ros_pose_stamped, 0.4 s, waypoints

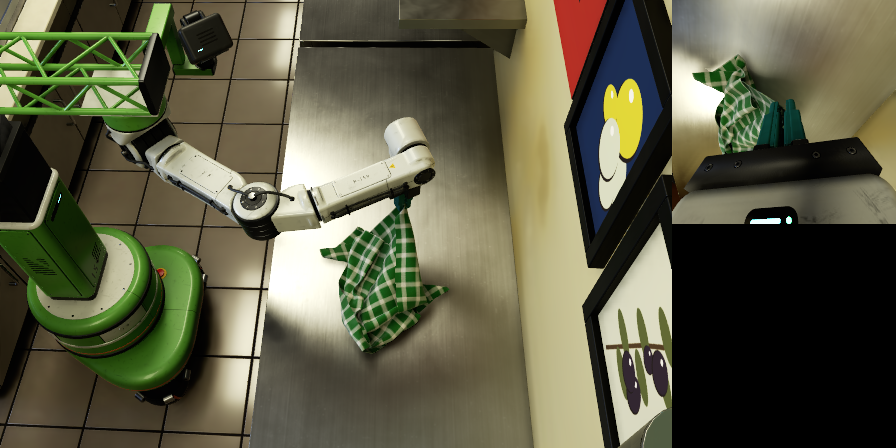R 917 -79 1055, 0 0 -100, 86 51 0, 9. Camera 871 -966 2339, -7 54 -84, 100 6 -5
pose: {position: {x: 0.9172, y: -0.0787, z: 1.0549}, orientation: {x: 0.497, y: 0.868, z: 0.001, w: 0.002}}
gripper: {position: 0.0088}

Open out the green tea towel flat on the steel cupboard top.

pose: {position: {x: 0.8775, y: -0.0236, z: 1.1192}, orientation: {x: 0.262, y: 0.965, z: 0.001, w: 0.000}}
gripper: {position: 0.0001}
